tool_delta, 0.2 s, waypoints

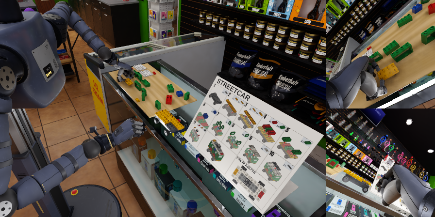R -77 601 696, 77 50 39, 45 -87 22, 0, tips 21 44 80, 18 47 124, 6 43 74, -10 40 66, -22 39 60. L -221 651 1220, 2 100 1, -86 2 -51, 14, tips 17 -26 108, 17 -66 108, 7 -44 68, -10 -41 61, -21 -40 55. Base. Camera 674, 0 58 82, 100 0 0

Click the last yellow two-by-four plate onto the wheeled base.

R500500500t500501500i499501501m500500500r500500500l500500500 L499500515500500499496t500498497i500504499m500500501r500500500l501500500 B500500500
